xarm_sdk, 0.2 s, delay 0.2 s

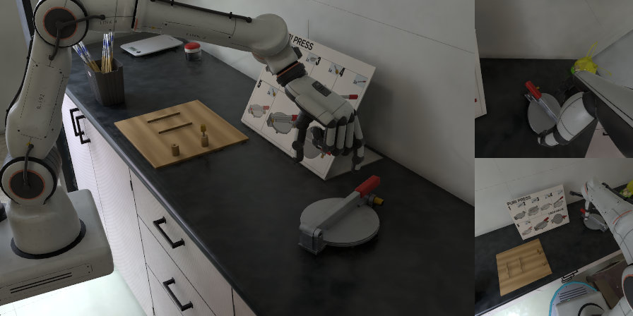R 668 -227 143, -8 -7 -99, 65 -76 0, 75, tips 21 -1 176, 21 131 178, 8 62 106, -14 57 94, -30 55 85. Base. Camera 107 -1233 798, 29 82 -49, 93 -36 -6
arm.set_servo_cartesian([667.7, -227.0, 142.8, -180.0, 5.7, 40.8])
arm.set_gripper_position(470)
arm.move_thumb(21.2, -0.5, 176.5)
arm.move_index(20.9, 130.7, 178.1)
arm.move_middle(8.5, 61.5, 105.9)
arm.move_ring(-14.1, 57.4, 93.5)
arm.move_little(-30.2, 55.5, 84.9)
base.move(0.0, 0.0, 0.0)

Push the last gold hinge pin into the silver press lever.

arm.set_servo_cartesian([664.2, -194.8, 139.6, -180.1, 10.1, 45.0])
arm.set_gripper_position(302)
arm.move_thumb(21.2, 19.1, 176.5)
arm.move_index(21.0, 112.2, 176.0)
arm.move_middle(8.5, 61.5, 105.8)
arm.move_ring(-14.2, 57.5, 93.5)
arm.move_little(-29.6, 54.7, 85.0)
base.move(-0.2, -0.1, 0.0)
